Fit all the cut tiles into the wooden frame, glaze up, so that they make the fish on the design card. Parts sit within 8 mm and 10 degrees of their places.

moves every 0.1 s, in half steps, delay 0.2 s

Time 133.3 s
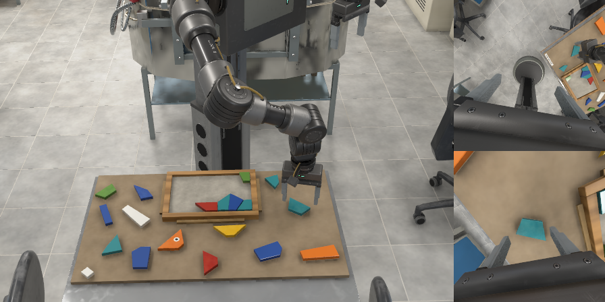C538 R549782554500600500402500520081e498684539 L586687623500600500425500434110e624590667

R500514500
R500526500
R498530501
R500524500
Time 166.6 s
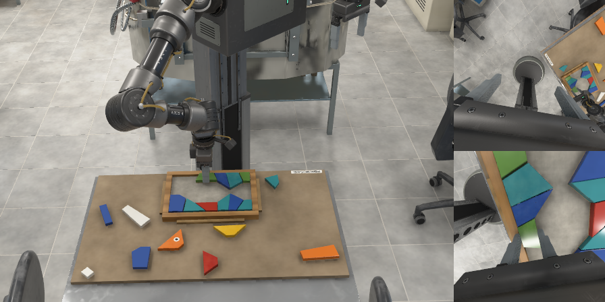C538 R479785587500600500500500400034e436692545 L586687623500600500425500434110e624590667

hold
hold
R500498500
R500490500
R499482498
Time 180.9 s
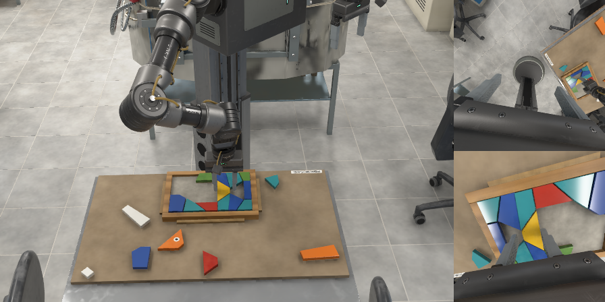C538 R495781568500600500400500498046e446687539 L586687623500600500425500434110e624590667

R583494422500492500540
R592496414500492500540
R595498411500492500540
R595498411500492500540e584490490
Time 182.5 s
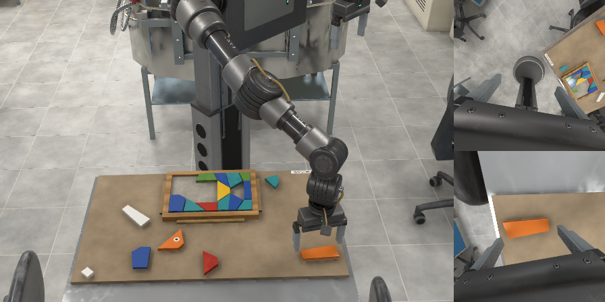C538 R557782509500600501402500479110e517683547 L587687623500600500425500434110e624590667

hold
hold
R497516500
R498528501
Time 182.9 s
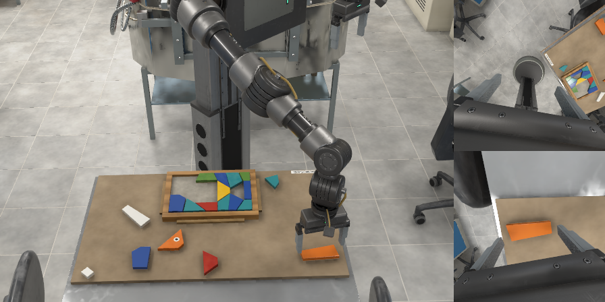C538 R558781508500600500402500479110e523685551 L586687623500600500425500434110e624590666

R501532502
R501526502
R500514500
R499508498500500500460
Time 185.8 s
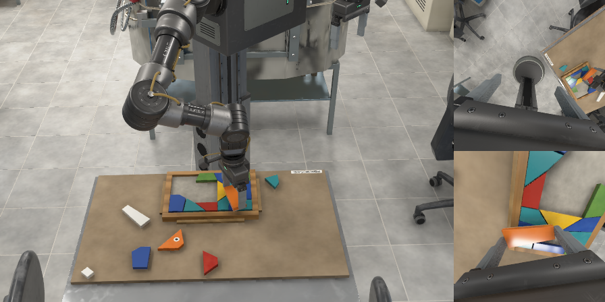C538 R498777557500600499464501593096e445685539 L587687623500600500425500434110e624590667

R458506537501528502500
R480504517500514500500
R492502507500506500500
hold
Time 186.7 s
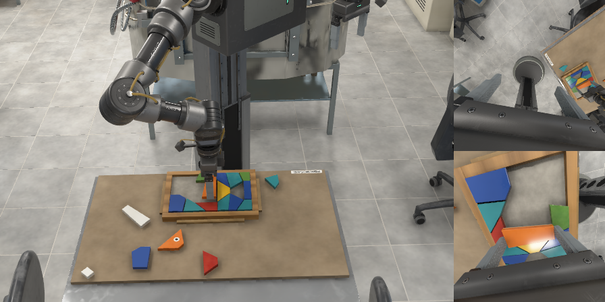C538 R483780570500600500498500600096e433685544 L586687623500600500425500434110e624590667

R501514502
R503510500
R504506499
R503504500500500500514
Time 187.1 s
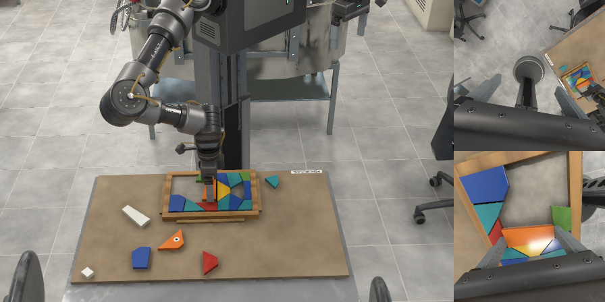C538 R483783570500600500498500600096e433687545 L586687623500600500425500434110e624590667

R501500502500500500508
hold
hold
hold
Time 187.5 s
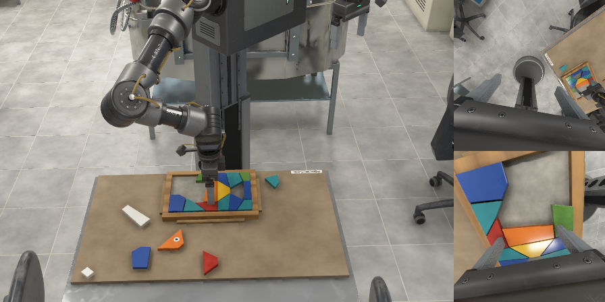C538 R483784570500600500498500600110e433687545 L586687623500600500425500434110e624590667

hold
hold
R500494500
R500488497500502500500
R499484487500508500500
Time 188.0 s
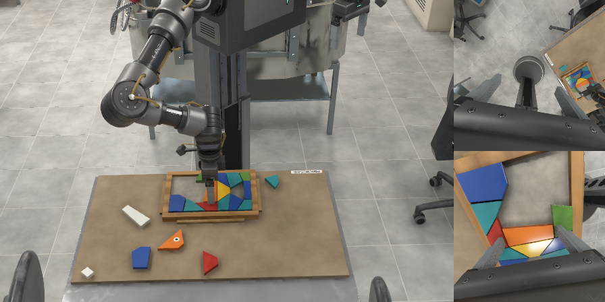C538 R483783570500600500498500600104e433687545 L586687623500600500425500434110e624590667

R500484470500518500460
R501486441500538500460
R501488414500556500460
R500492388500570500464
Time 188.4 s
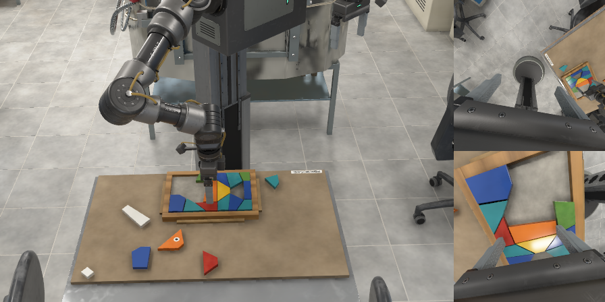C538 R483780566500600500507500600097e432685544 L586687623500600500425500434110e624590667

R501496371500580500500
R502498365500586500500
R502500363500588500500
R503504364500586500500
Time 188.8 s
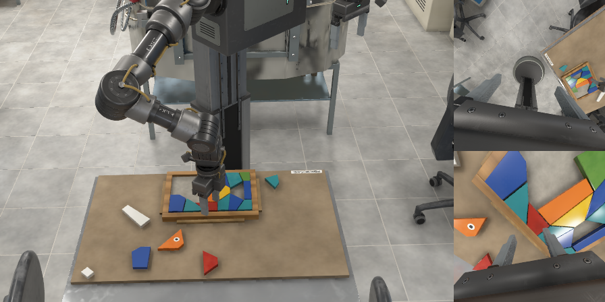C538 R483779543500600500554500584054e430680544 L586687623500600500425500434110e624590667

R502506365498584501500
R502508378498578501500e551508482
R501508395497566500500
R501508422497548500500
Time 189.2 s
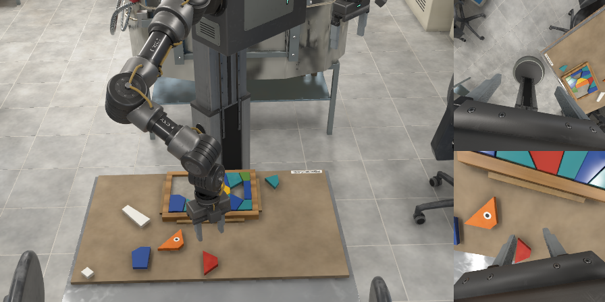C538 R484780516500600501592500539054e436681541 L586687623500600500425500434110e624590667

R500506452498530501500
R500504479498514501500
hold
R500500500
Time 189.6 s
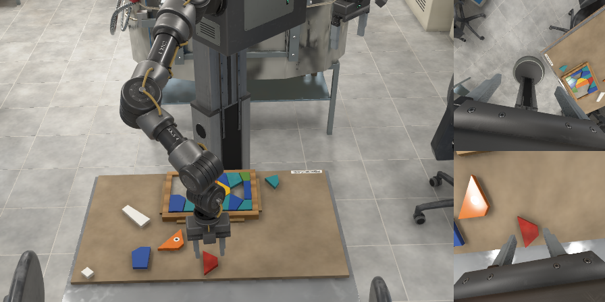C538 R484782502500600501600500510054e445683538 L586687622500600500425500434110e624590667

hold
hold
R500514500
R500526500
R501530502
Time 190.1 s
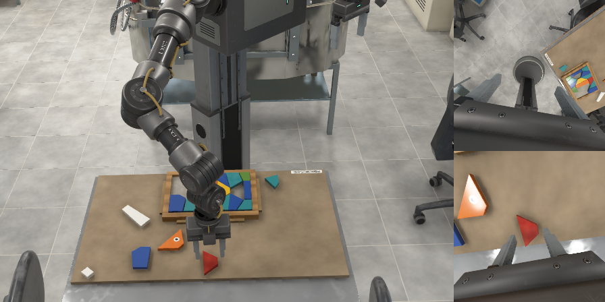C538 R484782502500600500600500509054e445683538 L586687623500600500425500434110e624590667

R500524500
R500514500
R500506500500500500460
R501502502500500500460
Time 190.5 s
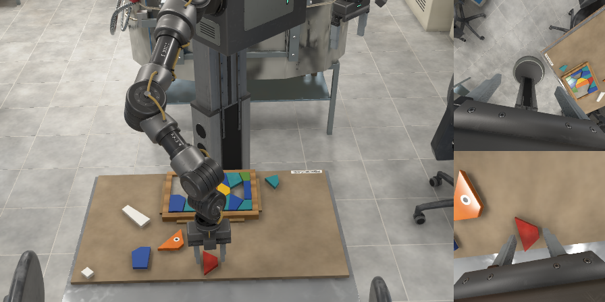C538 R484787502500600500600500509054e448686539 L586687623500600500425500434110e624590667

R501500502500500500460
R500500500500500500461
R500498500
R500486500
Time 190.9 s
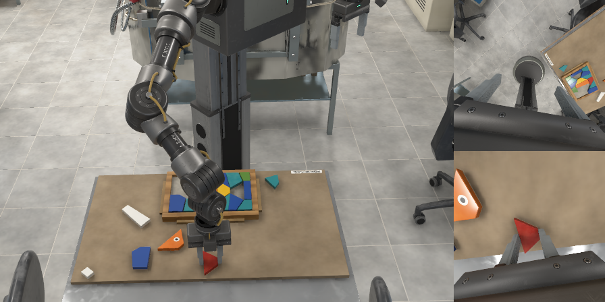C538 R484788502500600500600500509038e448686539 L586687623500600500425500434110e624590667

R500472500
R502462509500490500500
R504460520500476500500
R510462539500452500500
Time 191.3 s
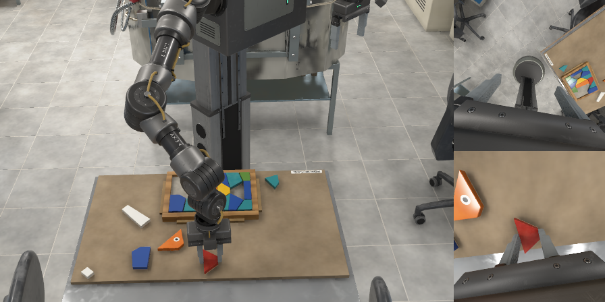C538 R484785502500600500600500509038e447685539 L586687622500600500425500434110e624590667

R515470556500428500500
R520480571500408500500e477478501
R522488579500396500500
R524494585501390502500
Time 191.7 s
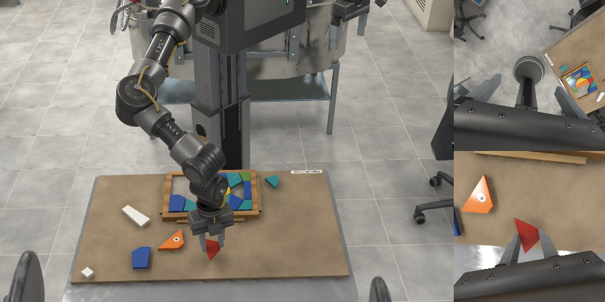C538 R486778510500600499589500546038e440680539 L586687623500600500425500434110e624590667

R524498588503390500500
R526500587503390500500
R524500585500390500500
R524500585500388500500e514502495
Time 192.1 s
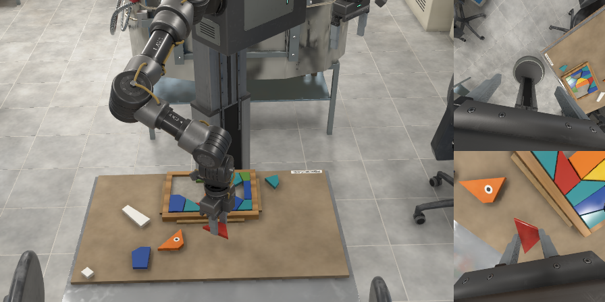C538 R490777525500600500542500591038e439679539 L586687623500600500425500434110e624590667

R523500586500390500500
R524500585501390502500
R524502588501388502500
R526504587501388502500
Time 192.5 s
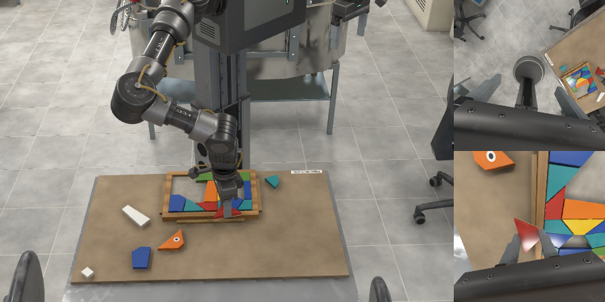C538 R495777542500600499468501595038e441679539 L586687623500600500425500434110e624590666

R523506584502392499500
R522508577502400499500e544522496
R517510568500412500500e547520496
R514508549500436500500
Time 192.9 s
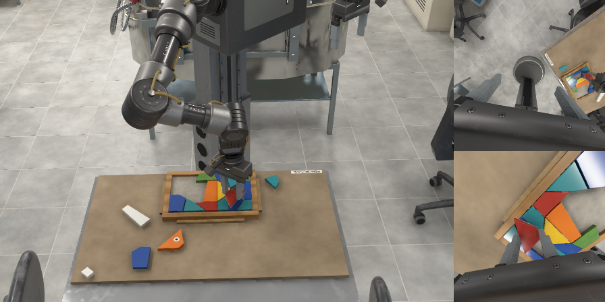C538 R500777559500600500411500546038e448684538 L586687623500600500425500434110e624590666

R509504529500462500500
R505502514500482500500
hold
hold
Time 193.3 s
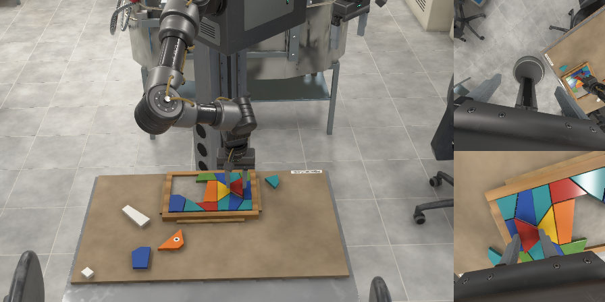C538 R503779569500600500400500501038e456687537 L587687623500600500425500434110e624590667

hold
hold
R500504500
R500510500
R500514500
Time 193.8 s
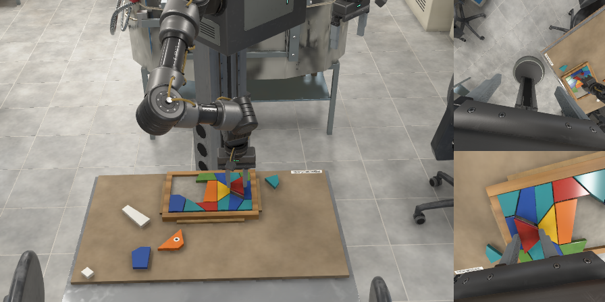C538 R503779570500600500400500498038e456688537 L586687623500600500425500434110e624590667

R501516502
R501514502
R500510500
R500506500
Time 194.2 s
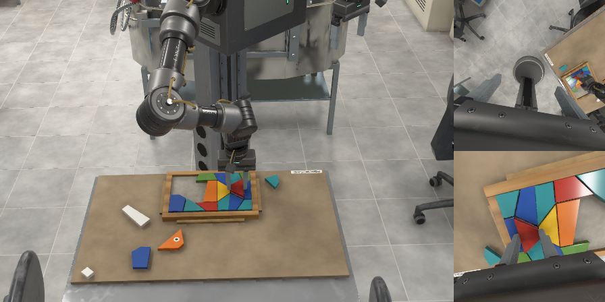C538 R503782570500600500400500498038e456689538 L586687623500600500425500434110e624590667

R498504501500500500514
R498502501500500500508
R500500500
hold
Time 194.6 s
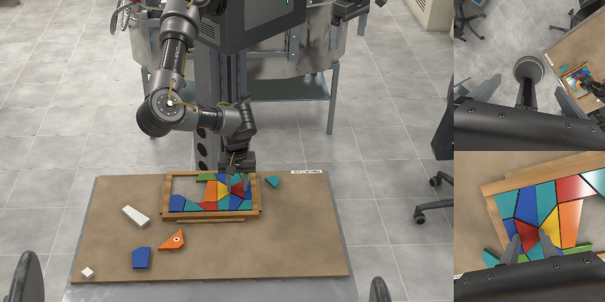C538 R503783570500600500400500498038e456690539 L586687623500600500425500434110e624590667

hold
hold
hold
R500494500
R501486502
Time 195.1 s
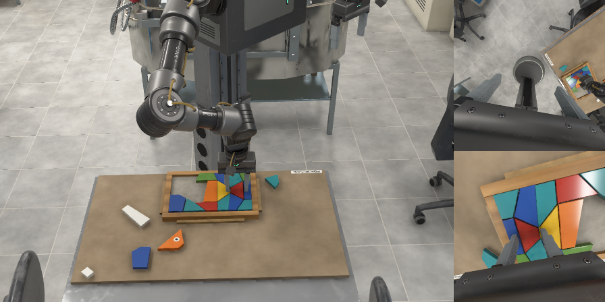C538 R503783570500600500400500498046e456690539 L586687623500600500425500434110e624590667

R507482505500508500500
R515484508500520500524
R532486515500540500500e546496492
R547490520500558500500e570492489
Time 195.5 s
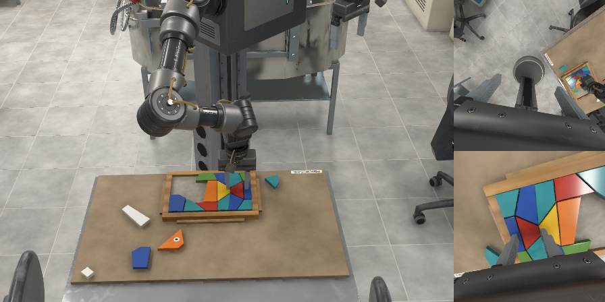C538 R504781571500600500400500504046e458689538 L586687623500600500425500434110e624590667

R559494525500574500500e591488489
R568498528500584500500e600492495
R570502531501588502500e605492501
R570504531501588502500e599498509
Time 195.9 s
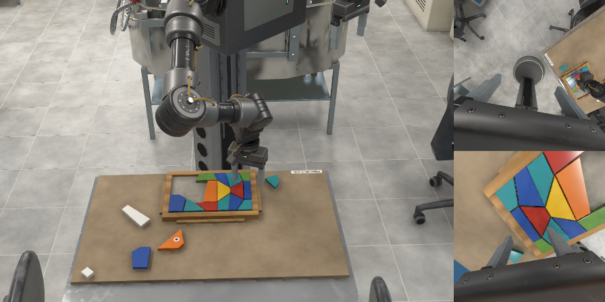C538 R513779575500600500409501542070e469688536 L586687623500600500425500434110e624590667

R565508528500582500500e583506515
R557510525500572500500
R540510518500552500500
R523506511500534500500
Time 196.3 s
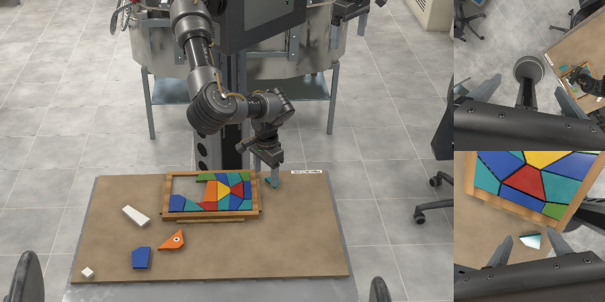C538 R527781580500600500447500585070e488688538 L587687623500600500425500434110e624590667

R510502505500516500500
hold
R501500502
hold
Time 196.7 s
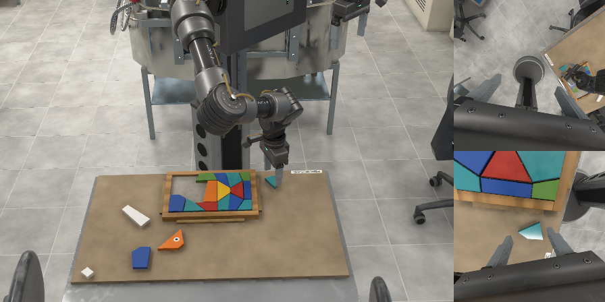C538 R531782582499600500466500594070e494690540 L587687623500600500425500434110e624590666

hold
R500514500
R500526500
R499530498
R499524498
